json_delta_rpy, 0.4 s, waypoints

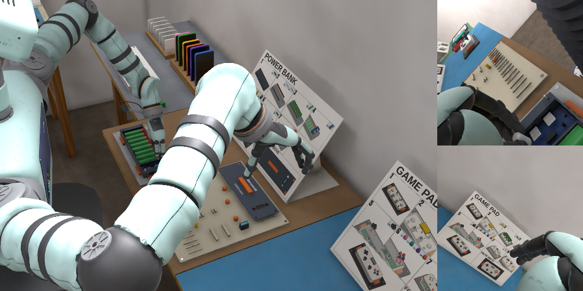R 477 -221 489, 0 0 -100, 100 0 0, 81, tips 13 -10 103, 18 89 104, 3 89 105. L 344 381 52, 0 0 -100, -21 98 0, 3, tips 13 -31 104, 20 -49 105, 5 -45 105. Base. Camera 218 -818 1064, 20 75 -63, 97 -24 2

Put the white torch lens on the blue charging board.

{"right": {"position": {"x": 1.2, "y": -0.4, "z": -0.6}}, "left": {"position": {"x": -1.1, "y": 2.7, "z": -6.8}, "rotation": {"roll": -0.1, "pitch": 0.0, "yaw": 0.0}, "grip": 0.00, "thumb": {"thumb_x": 0.6, "thumb_y": -7.9, "thumb_z": -2.7}, "index": {"index_x": -1.0, "index_y": 5.3, "index_z": -1.8}, "middle": {"middle_x": -0.5, "middle_y": 2.8, "middle_z": -1.5}}, "base": {"forward": -0.1, "left": 0.0, "turn_left": 0.0}}
